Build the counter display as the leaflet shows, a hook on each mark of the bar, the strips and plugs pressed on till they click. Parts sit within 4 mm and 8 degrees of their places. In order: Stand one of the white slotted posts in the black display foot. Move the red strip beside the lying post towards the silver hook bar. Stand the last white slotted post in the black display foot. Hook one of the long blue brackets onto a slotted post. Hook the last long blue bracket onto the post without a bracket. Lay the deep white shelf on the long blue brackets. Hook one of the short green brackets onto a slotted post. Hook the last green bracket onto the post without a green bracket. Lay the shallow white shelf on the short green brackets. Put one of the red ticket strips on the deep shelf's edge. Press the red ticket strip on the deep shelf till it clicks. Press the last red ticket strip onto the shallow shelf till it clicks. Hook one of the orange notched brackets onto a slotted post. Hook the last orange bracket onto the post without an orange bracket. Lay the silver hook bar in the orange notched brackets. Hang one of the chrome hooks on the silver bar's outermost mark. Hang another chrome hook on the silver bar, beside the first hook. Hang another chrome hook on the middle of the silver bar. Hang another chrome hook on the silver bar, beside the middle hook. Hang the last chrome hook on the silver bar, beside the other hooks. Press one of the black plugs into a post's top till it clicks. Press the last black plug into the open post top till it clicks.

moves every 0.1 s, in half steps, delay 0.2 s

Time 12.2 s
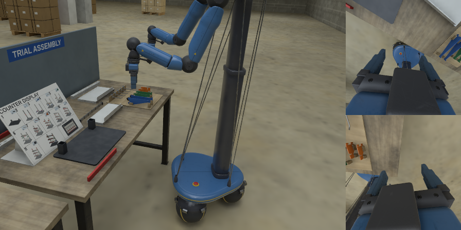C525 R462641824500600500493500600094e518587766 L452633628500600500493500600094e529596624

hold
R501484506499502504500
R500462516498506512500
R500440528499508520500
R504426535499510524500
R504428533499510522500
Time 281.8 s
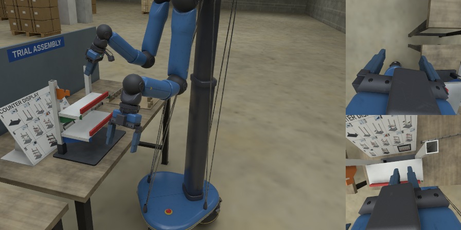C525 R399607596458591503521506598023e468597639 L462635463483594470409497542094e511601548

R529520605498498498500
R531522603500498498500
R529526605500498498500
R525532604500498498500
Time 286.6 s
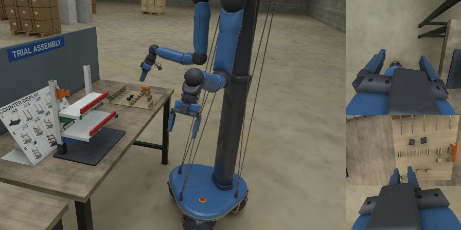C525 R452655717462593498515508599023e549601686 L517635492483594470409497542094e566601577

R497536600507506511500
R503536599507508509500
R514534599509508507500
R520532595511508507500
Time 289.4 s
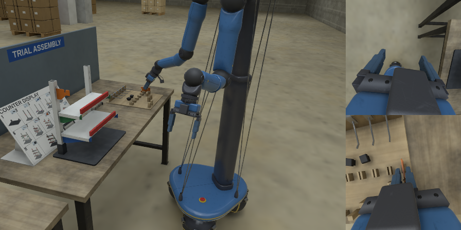C525 R454687768452587513525499597008e528598706 L517635492483594470409497542094e566601577

hold
hold
R500478500
R498454498
R497430492
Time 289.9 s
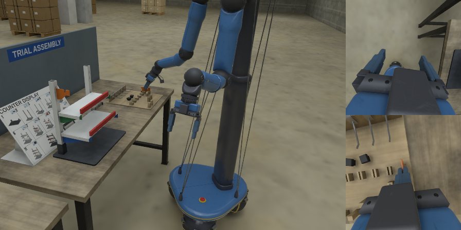C525 R454686768453587513525500597002e528598706 L517635492483594470409497542094e566601577

R494418481
R486426454
R477446427
R473458412
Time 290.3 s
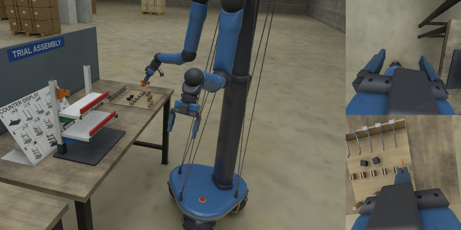C525 R453671765453587513526499597002e532600700 L517635492483594470409497542094e566601577

R471460408
R471462408
R474462406
R474462404498500502500
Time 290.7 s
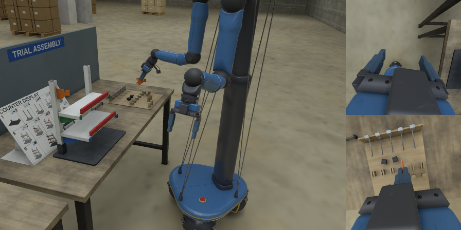C525 R447661745453587514526499597002e539601691 L517635492483594470409497542094e566601577

R472462404
R472462406
R472464406
R472464406
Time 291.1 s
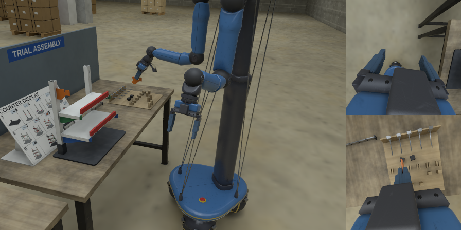C525 R440651722452587513526499597002e544601688 L517635492483594470409497542094e566601577

R472462406
R473462408
R473462408
R471460408
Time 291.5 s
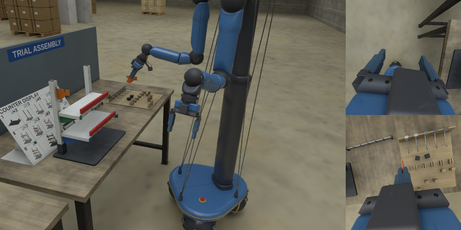C525 R435644703452587513526500597002e543601688 L517635492483594470409497542094e566601577

R471460408
R472460406
R472460406
R473462408
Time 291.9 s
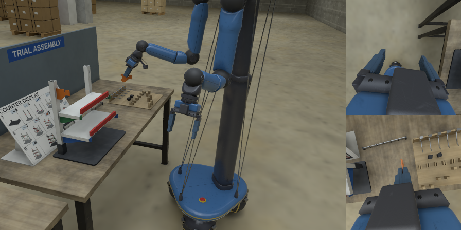C525 R429636683452587513526500597002e536601688 L517635492483594470409497542094e566601577

R473462408
R476462406
R478462402
R478462402
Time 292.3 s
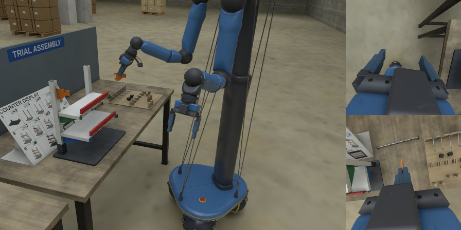C525 R423627662452587513526500597002e525599682 L517635492483594470409497542094e566601577

R476462404
R476462406
R475462408
R475460410
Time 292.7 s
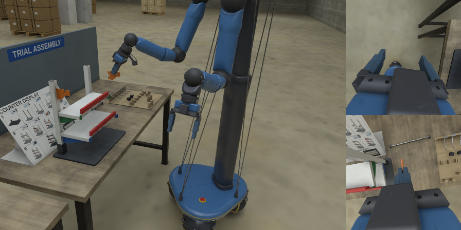C525 R418618638452587513526500597002e511593669 L517635492483594470409497542094e566601577

R477462414
R481468429
R484476448
R491486473
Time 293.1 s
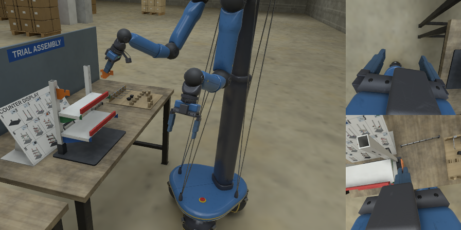C525 R413611622452587513526500597002e503587660 L517635492483594470409497542094e566601577

hold
R502500500
hold
hold
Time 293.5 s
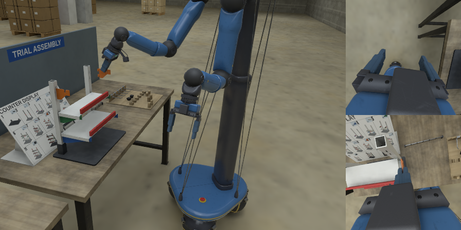C525 R411609616452587513526500597002e500583655 L517635492483594470409497542094e566601577

hold
R488502486500496500500
R473504472500494500500
R468504466500492500500
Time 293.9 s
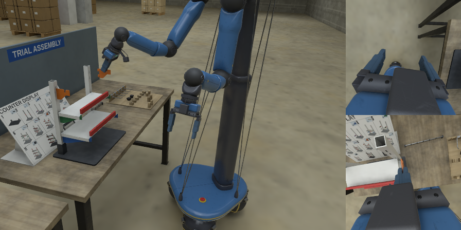C525 R411609616452587512525500597002e500583655 L517635492483594470409497542094e566601577

R468506468500492502500
R472504480500494502500
R479500493
R484498502
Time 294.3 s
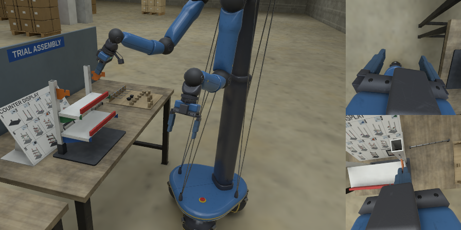C525 R404611609451587510520500598002e495578651 L517635492483594470409497542094e566601577

R487496504
R491498505
R494498503
R496498503
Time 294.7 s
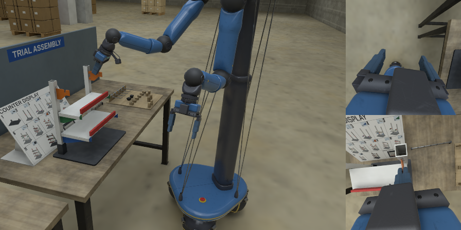C525 R401611609452587509519500598002e492576650 L517635492483594470409497542094e566601577

hold
R495498505
hold
R497498508
R497498508
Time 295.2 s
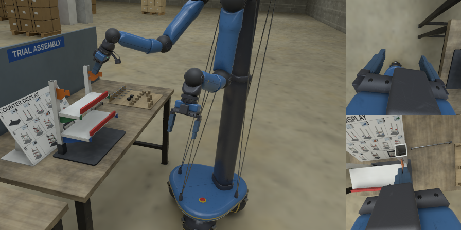C525 R401611609452587509519500598002e492576650 L517635492483594470409497542094e566601577

hold
R497500508
hold
hold
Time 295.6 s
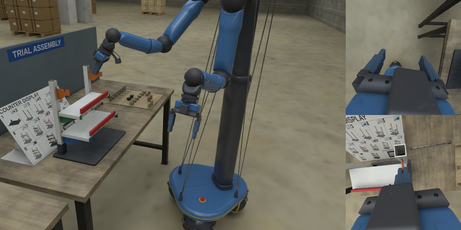C525 R401611610452587509519500598002e492576651 L517635492483594470409497542094e566601577

R497498506
R497498508
R497500508
hold
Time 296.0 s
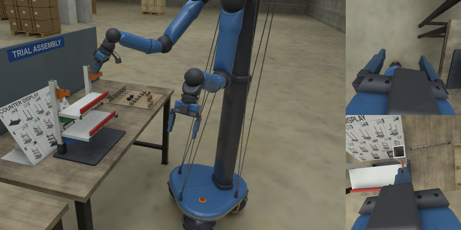C525 R401610610451587509519500598002e492577651 L517635492483594470409497542094e566601577

R499500504502506500500
R498500502502510500500
R496500499500510500500
R494500499500508500500
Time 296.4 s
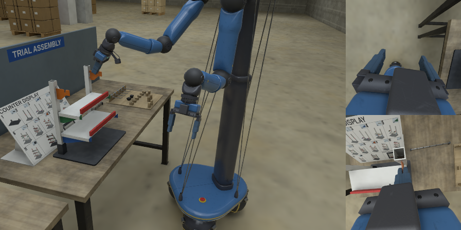C525 R400611611451586511521500598002e492577651 L517635492483594470409497542094e566601577

hold
R500498500500502500500
R500498502
hold
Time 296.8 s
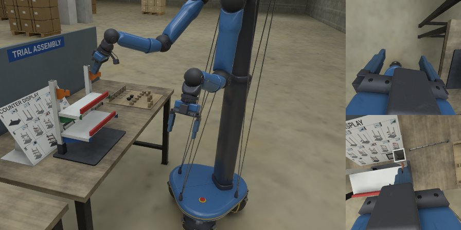C525 R400611610452587513526500597002e491575650 L517635492483594470409497542094e566601577

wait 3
R500498502
hold
hold
R496498503
R492498503
R492500503
R494500503
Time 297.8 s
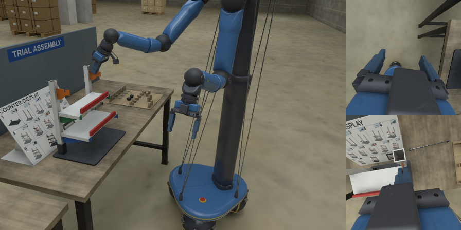C525 R399611610452587513526500597002e491574650 L517635492483594470409497542094e566601577

R494502503
R494506503
R496510503
R496512503
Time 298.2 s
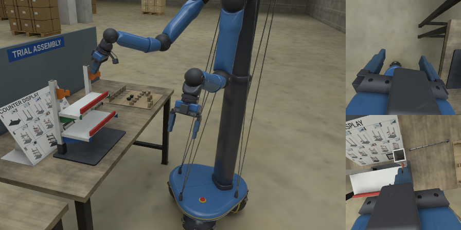C525 R399611610452587513526500597002e490574649 L517635492483594470409497542094e566601577

R496510503
R498508504
R500508502
R502506502
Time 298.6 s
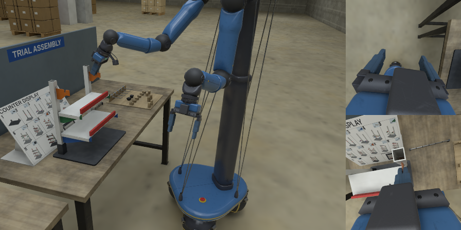C525 R399612610452587513526500597002e490574650 L517635492483594470409497542094e566601577

R502504502
hold
hold
R500500502500500500500
hold
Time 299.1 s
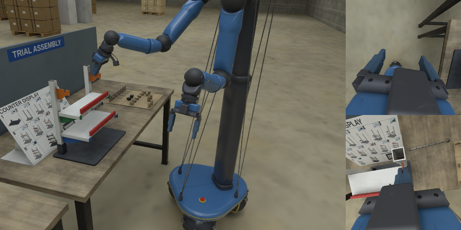C525 R399613610451586513526500597002e491575650 L517635492483594470409497542094e566601577

hold
hold
R498500502500500500522
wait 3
R500500500
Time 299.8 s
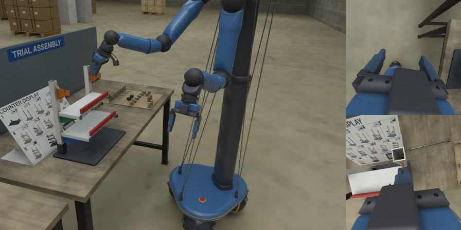C525 R399613610452587512525500597003e491575650 L517635492483594470409497542094e566601577

hold
R506494499
R514478498
R525464495
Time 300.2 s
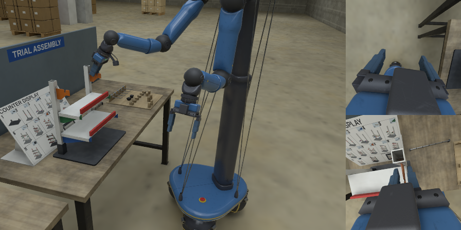C525 R399612611452587513525500597024e491575650 L517635492483594470409497542094e566601577

R535456492
R536460505502496500500
R523476537506484501500
R509496570508474501500
